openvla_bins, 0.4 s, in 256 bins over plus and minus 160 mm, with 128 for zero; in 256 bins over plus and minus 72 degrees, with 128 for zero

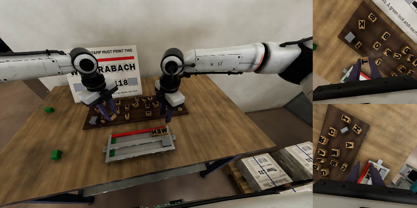R 42 59 485, -2 69 72, 46 64 -61, 37. L -212 52 493, 0 69 72, 52 -62 59, 29. Base. Camera 465, 0 -70 -72

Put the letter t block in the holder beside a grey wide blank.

155 76 173 131 98 97 74 150 151 100 128 183 184 46 128 128 128
